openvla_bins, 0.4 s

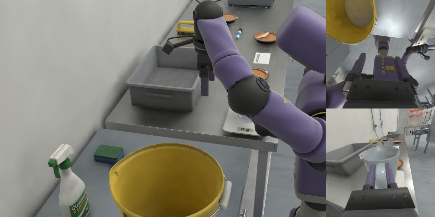R 334 -47 1492, -2 -61 79, 100 -6 -2, 22. L 112 -63 1012, 6 84 54, 29 -53 80, 68. Camera 942, -6 -84 -54

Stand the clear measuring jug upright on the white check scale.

128 130 129 128 128 128 1 128 128 128 128 128 128 255
